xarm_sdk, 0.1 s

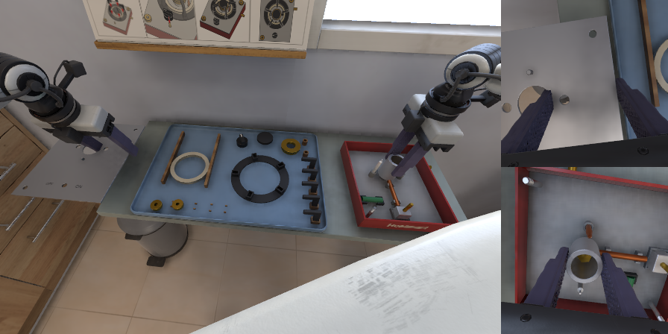R 351 -502 70, 0 0 -100, -91 42 0, 43. L 632 169 89, 28 -13 -95, -43 -90 0, 81. Base. Head -20 52. Camera 141 -26 518, 58 -21 -79, -34 -94 0
right.set_servo_cartesian([351.3, -502.1, 70.2, 180.0, -0.1, -114.8])
right.set_gripper_position(288)
left.set_servo_cartesian([632.0, 169.1, 89.4, 180.0, -17.9, -25.8])
left.set_gripper_position(541)
base.move(0.0, 0.0, 0.0)
head.move(-20.0, 51.9)

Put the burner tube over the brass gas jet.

right.set_servo_cartesian([351.2, -502.2, 67.3, 180.0, 0.0, -114.8])
right.set_gripper_position(250)
left.set_servo_cartesian([631.7, 169.3, 91.0, 180.5, -17.8, -25.9])
left.set_gripper_position(474)
base.move(-0.1, 0.0, 0.0)
head.move(-20.0, 51.8)
